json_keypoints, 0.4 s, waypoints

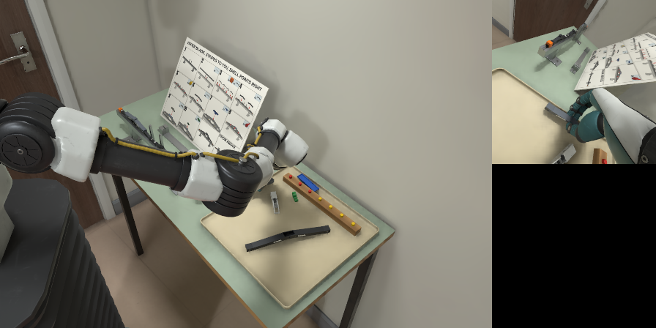R 324 -574 42, -1 1 -100, 81 58 -1, 8, tips 15 36 124, 24 59 125, 7 58 126, -9 40 59, -21 40 53. Base. Camera -515 -463 916, 73 -7 -68, -10 -100 0
{"arm": {"points": [325.5, -575.0, 162.2, 312.6, -582.4, 42.3, 335.1, -566.1, 42.1], "thumb": [15.3, 35.6, 124.4], "index": [23.6, 58.9, 125.1], "middle": [6.6, 57.8, 125.7], "ring": [-9.4, 40.0, 59.0], "little": [-21.1, 39.8, 53.5]}, "base": [0.0, 0.0, 0.000]}

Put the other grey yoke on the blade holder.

{"arm": {"points": [379.2, -532.8, 202.1, 336.0, -529.2, 89.7, 352.9, -519.4, 85.3], "thumb": [16.0, 49.3, 119.5], "index": [22.6, 52.9, 123.2], "middle": [5.7, 51.1, 122.6], "ring": [-10.4, 41.0, 57.0], "little": [-21.2, 41.3, 50.8]}}
